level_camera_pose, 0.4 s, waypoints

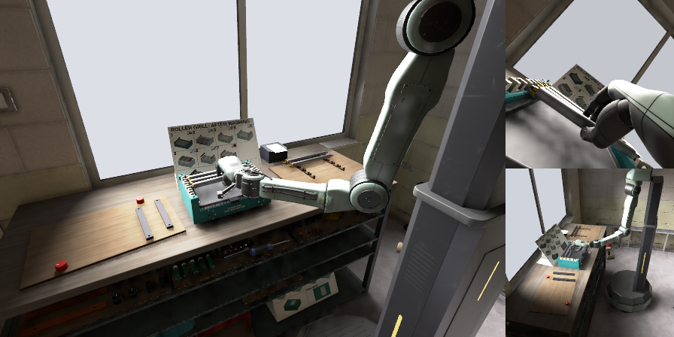R -126 513 958, -28 73 62, -33 -68 66, 16, tips 19 37 148, 30 71 150, 8 72 149, -14 51 68. Base. Camera 633, 0 44 90, 100 1 0
R468628489472573562467432566016t500500500i500500500m500500500r500500500 B500500500

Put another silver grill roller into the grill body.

R468629489472573562467432566001t501517495i499492497m499492497r500499500
